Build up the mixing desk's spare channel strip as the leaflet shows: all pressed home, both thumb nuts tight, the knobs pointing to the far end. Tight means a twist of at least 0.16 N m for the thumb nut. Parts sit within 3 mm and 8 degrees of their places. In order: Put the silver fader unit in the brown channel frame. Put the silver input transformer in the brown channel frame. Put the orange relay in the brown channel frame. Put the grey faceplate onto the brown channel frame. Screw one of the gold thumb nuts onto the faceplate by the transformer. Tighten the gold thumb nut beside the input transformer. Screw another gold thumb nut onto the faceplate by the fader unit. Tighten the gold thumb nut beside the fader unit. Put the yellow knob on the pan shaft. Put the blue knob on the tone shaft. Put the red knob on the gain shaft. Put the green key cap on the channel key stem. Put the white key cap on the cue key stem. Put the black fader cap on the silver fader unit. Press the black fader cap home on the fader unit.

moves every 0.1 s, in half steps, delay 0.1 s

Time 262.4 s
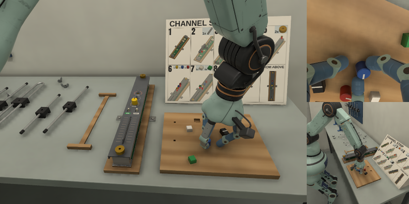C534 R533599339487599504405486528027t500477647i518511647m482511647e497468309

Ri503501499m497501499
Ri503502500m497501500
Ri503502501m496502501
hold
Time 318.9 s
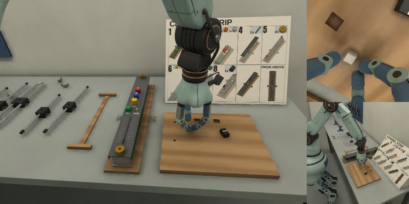C534 R521596351500600500505500400019t500466647i508505647m492505646e485463314

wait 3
R500502500
R500504500
R501508502
R501510502
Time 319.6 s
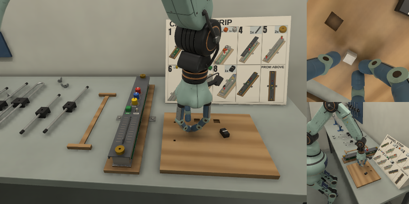C534 R521596351500600501505501400019t500466647i508505647m492505646e486464314

R501512502
R500510500
R500510500
R500508500
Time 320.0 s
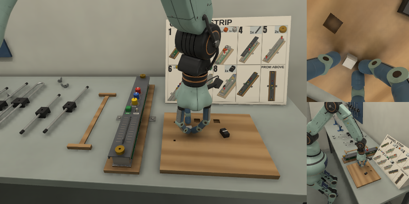C534 R521599351500600500505500400019t500466647i508505647m492505646e487465315

R500506500
hold
hold
hold
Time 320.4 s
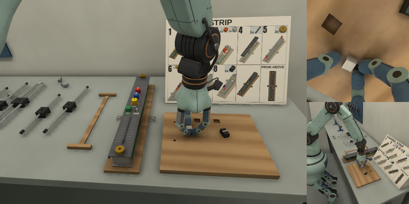C534 R521600351500600501505501400019t500466647i508505647m492505646e487466316

R498500501500502500500
hold
R498502501498502501500
hold
R500500500
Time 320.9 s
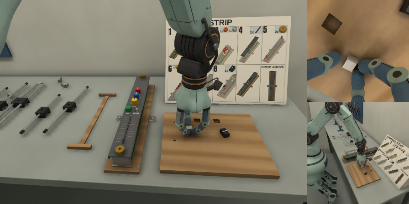C534 R521600352499600500504500400019t500466647i508505647m492505646e487466316

hold
Rt500506500i495497500m504498500
hold
Rt500506499m504497500
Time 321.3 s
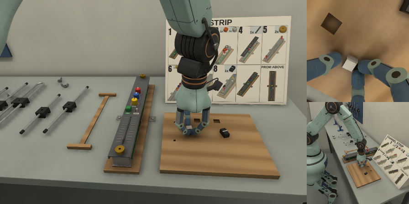C534 R521600351499600500504500400014t500470647i506504648m493504647e487466316

Rt500506500
Rt500506500
Rt500501499i495497497m505498497
Rt500504498i491495495m509496495
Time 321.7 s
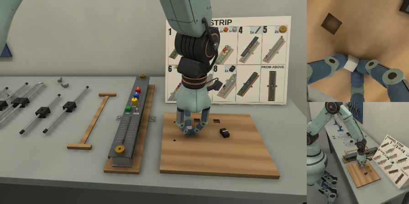C534 R521600352499600500504500400011t500474647i506503648m493503648e487466316

Rt500507497i487493492m512494493
Rm512494493
Ri487493492
Rt500507497m512494493
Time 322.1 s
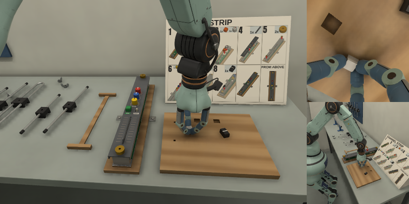C534 R521600352499600500504500400009t500474646i505502648m494502647e487466316

hold
hold
R500496500t500512495i481490487m518491488
R499492498t500519492i474486480m525487481
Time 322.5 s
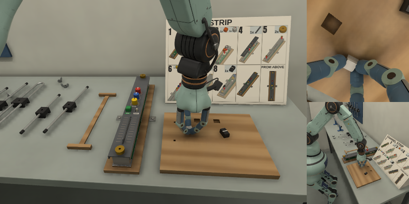C534 R521600352499600500504500400009t500474646i505501647m494502647e487466316

R499490498i474486479m526487480
R500488500
R501488502
R498488501
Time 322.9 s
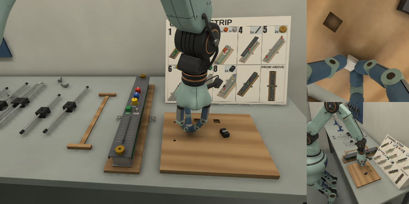C534 R521597351499600500504500400008t500475646i505501647m495501647e486465315

R490480503
R481470506500502500500
R467460511500504500500
R453456515500506500500
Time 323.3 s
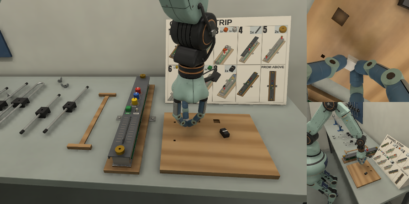C534 R517591353500600500502500400008t500475646i505501647m495501647e481460312

R438464521500506500500
R429480524500506500500
R425488526500506500500
R425490526500508500500
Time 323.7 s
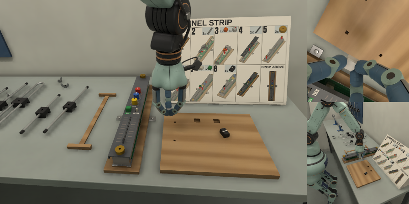C534 R503586357500600500498500400008t500475646i505501647m495501647e473455311

R425488526501508502500
R429490524499506503500
R438498524498506501500
R453510522500506500500
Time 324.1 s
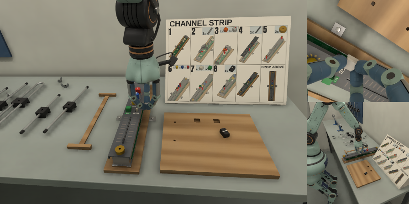C534 R487584363500600499492500400008t500475646i505501647m495501647e466454312

R467514519
R479512512501502502500
R489506504
hold
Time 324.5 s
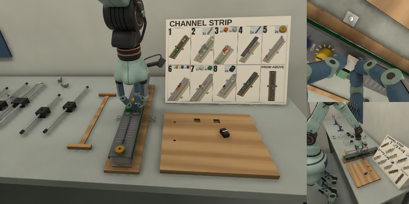C534 R482586366500600500490500400007t500475646i505501647m495501647e464455315

R500500500
hold
hold
R502500499503500501500
R502502499505500502500
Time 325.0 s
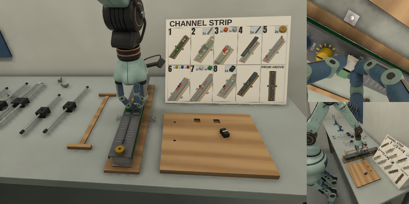C534 R482586365500600501490501400007t500475646i505501647m495501647e464455315

R502502499506500503500
R501502497506498503500
R499502498
R498502501503500501500
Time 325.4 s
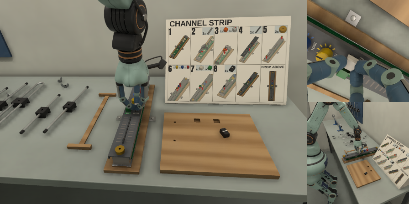C534 R482587365498600505491505400007t500475646i505501647m495501647e465454314

R500502500501500502500
R502504499
hold
hold
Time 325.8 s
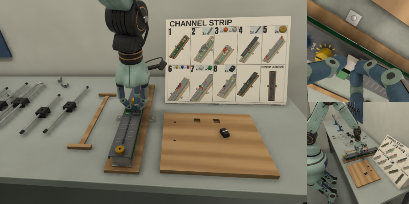C534 R482587365497600505491505401007t500475646i505501647m495501647e465455314

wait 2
R497500499
R497502499
R497502499
hold
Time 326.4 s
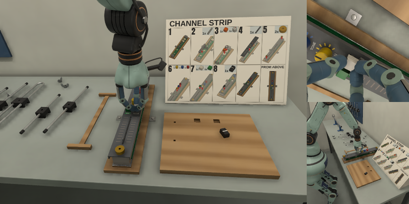C534 R482588365497600505491505401007t500475646i505501647m495501647e465455314

hold
hold
R500502500
R500504500
R500504500
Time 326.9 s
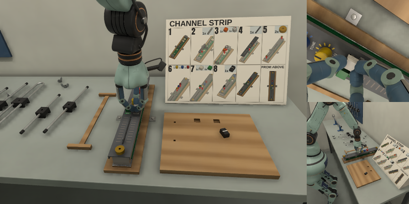C534 R482588365497600505491505401007t500475646i505501647m495501647e465455314

R500506500
R502508499
R502508499
hold
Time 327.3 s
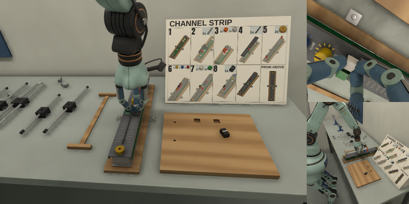C534 R482588365497600506491505401007t500475646i504501647m495501647e465455314

hold
R500506500
R500502500
hold
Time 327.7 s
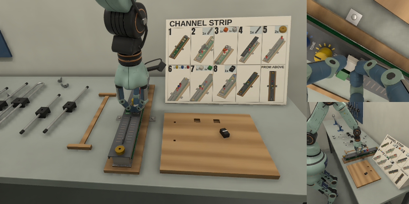C534 R482588365497600506491505401007t500475646i504501647m495501647e465455314

R502500499
R502498499
R504498500
R503498501
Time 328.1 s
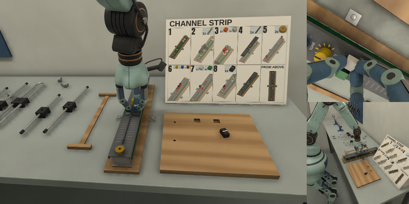C534 R482588365497600505491505401007t500475646i505501647m495501647e465455314

hold
hold
R500498500502500503500
R502498499502498508500
R502500499502498508500
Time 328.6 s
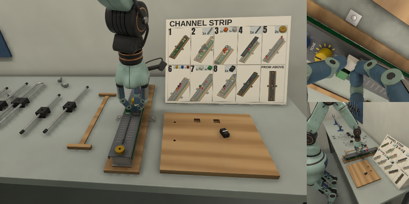C534 R482587365495600506491506401007t500475646i505501647m495501647e466455314

R502502499502498508500
hold
R500500500
hold
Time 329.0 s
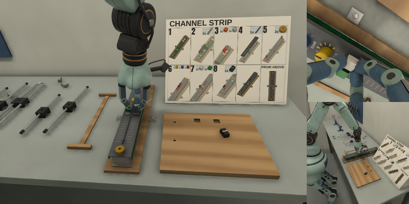C534 R482587365491599507492506401007t500475646i505501647m495501647e467455314

hold
R500502500
R499504498
R499506498
hold
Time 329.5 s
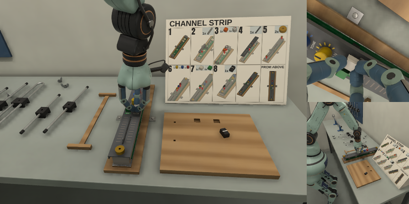C534 R482588365491599507492506401007t500475646i505501647m495501647e467455314

R500504500
R500506500
hold
hold
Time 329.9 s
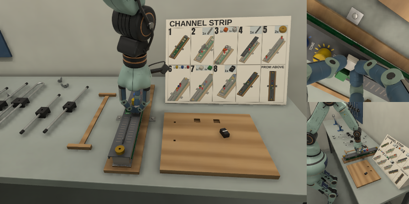C534 R482589365491599507492506401007t500475646i505501647m495501647e467456314

hold
hold
R500504500
hold
R498504501
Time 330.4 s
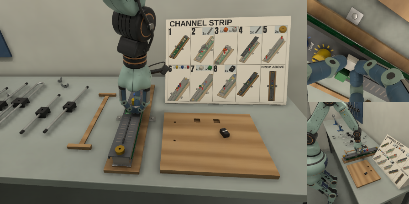C534 R482589365491599507492506401007t500475646i505501647m495501647e467456315

R500506500
R500506500
R500506500
R500508500
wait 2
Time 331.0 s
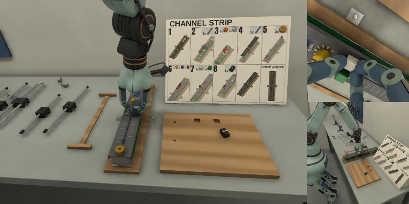C534 R482590365491599508492507401007t500475646i505501647m495501647e468456315

R499506498
R499502498
hold
R499500498
R500498500
R500496500
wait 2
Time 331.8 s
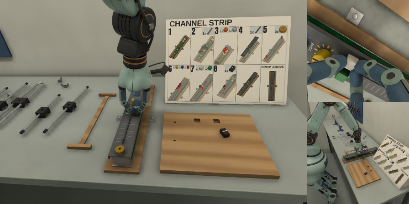C534 R482589365491599507492506401007t500475646i505501647m495501646e467456315

hold
Rt500497500i504504500m496505500
Rt500495500
Rt500494500i504504500m496505500
Rt500497500i505504500m496504500
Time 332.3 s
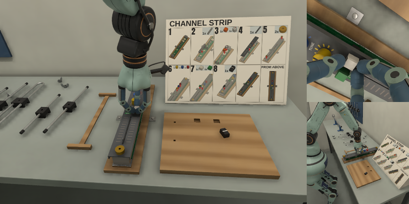C534 R482589365491599507492506401014t500472646i508504647m492504646e467456315

Rt500500501
Rt500502501
hold
Rt500501500
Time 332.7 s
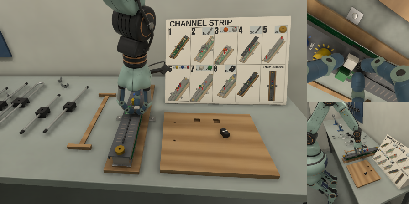C534 R482589365491599507492506401021t500472647i512507647m489507646e467456315

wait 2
R500484500500498500500
R504470500499496498500
R519472494499486498500
R534484490501474497500
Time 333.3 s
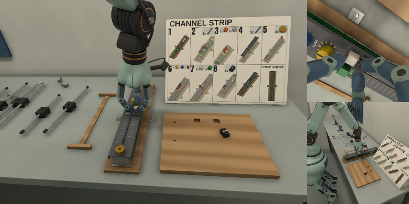C534 R483585365491599506495506400021t500472647i512507647m489507646e467454312

R541492491501468497500
R542498490501466497500
R541500491503466496500
R540502489502468495500
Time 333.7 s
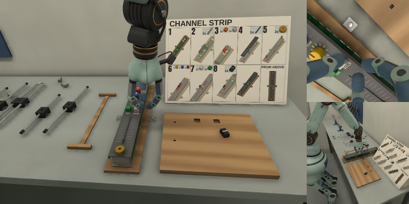C534 R492583363492600505519507402021t500472647i512507647m489507646e470454311

R538504490500468496500
R538506490501468497500
R538506490501468497500
R538506490501468497500
